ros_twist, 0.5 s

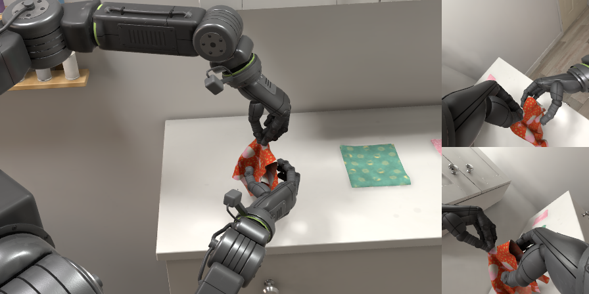R 566 -70 965, 56 83 0, 83 -56 0, 41, tips 12 12 104, 18 66 105, 3 66 105, -11 66 102, -23 66 92. L 575 -58 1017, -8 11 -99, -58 80 14, 0, tips 11 -34 104, 16 -40 105, 3 -44 105, -11 -38 102, -23 -40 92. Camera -63 -586 1606, 57 57 -59, 68 -73 -4

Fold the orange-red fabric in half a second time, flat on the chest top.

right_twist: {linear: {x: 0.003, y: 0.004, z: 0.000}, angular: {x: 0.00, y: 0.00, z: 0.00}}
right_gripper: {position: 0.025}
right_thumb: {thumb_x: 0.000, thumb_y: 0.012, thumb_z: 0.000}
right_index: {index_x: 0.000, index_y: -0.016, index_z: 0.000}
right_middle: {middle_x: 0.000, middle_y: -0.016, middle_z: 0.000}
right_ring: {ring_x: 0.000, ring_y: -0.017, ring_z: 0.000}
right_little: {little_x: 0.000, little_y: -0.016, little_z: 0.000}
left_twist: {linear: {x: 0.000, y: 0.000, z: 0.000}, angular: {x: 0.00, y: 0.00, z: 0.00}}
left_gripper: {position: 0.000}
left_thumb: {thumb_x: 0.000, thumb_y: 0.000, thumb_z: 0.000}
left_index: {index_x: 0.000, index_y: 0.000, index_z: 0.000}
left_middle: {middle_x: 0.000, middle_y: 0.000, middle_z: 0.000}
left_ring: {ring_x: 0.000, ring_y: 0.000, ring_z: 0.000}
left_little: {little_x: 0.000, little_y: 0.000, little_z: 0.000}
